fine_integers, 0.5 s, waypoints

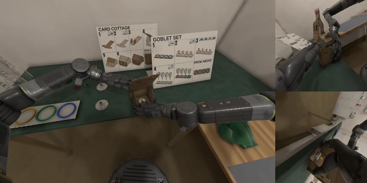R 448 -23 28, 85 29 -43, -42 87 -26, 92, tips 14 -3 124, 21 87 126, 4 120 123, -12 106 122, -21 39 60. L 480 111 74, -19 -40 -90, -15 91 -38, 31, tips 56 -103 75, 31 -146 94, 4 -153 102, -18 -144 98, -40 -122 87. Base. Head 3 40. Camera 162 4 473, 64 4 -77, 5 -100 -1
44812,-2282,2819,-6128,19199,233,9192,1435,-342,12434,2060,8740,12556,393,11960,12276,-1159,10586,12240,-2129,3882,5976,47954,11081,7364,1657,-28540,5868,3137,5574,-10316,7499,3106,-14584,9387,411,-15322,10191,-1776,-14444,9780,-3955,-12205,8661,0,0,0,534,6994

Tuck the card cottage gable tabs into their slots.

44773,-2290,2229,-6230,19264,72,9594,1352,-351,12466,2691,9656,12468,395,11876,12346,-1164,10507,12264,-2121,3878,5975,47972,11102,7323,1656,-28551,5854,3125,5559,-10317,7505,3157,-14534,9438,403,-15325,10185,-1801,-14437,9762,-3944,-12285,8505,-5,20,1,534,6994
